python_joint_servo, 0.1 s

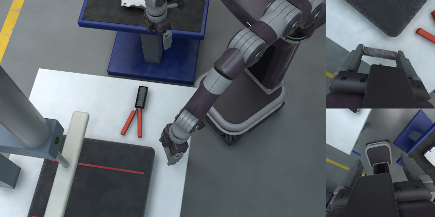R joints -14 13 33 87 0 47 14, 446 -93 192, 0 0 -100, 0 -100 0, 94. L joints 8 60 12 57 13 35 -35, 657 246 75, 30 -9 -95, -30 -95 -1, 81. Torso joints 743. Camera 876 614 1375, -21 -36 -91, -81 58 -4
right.servo_j([-0.243, 0.224, 0.584, 1.511, -0.001, 0.824, 0.244])
right.gripper.move(0.094)
left.servo_j([0.141, 1.051, 0.207, 0.987, 0.224, 0.610, -0.618])
left.gripper.move(0.081)
torso.move(0.743)

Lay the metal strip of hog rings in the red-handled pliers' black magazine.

right.servo_j([-0.243, 0.224, 0.584, 1.510, -0.001, 0.823, 0.243])
left.servo_j([0.071, 0.930, 0.264, 1.108, 0.258, 0.573, -0.675])
left.gripper.move(0.072)
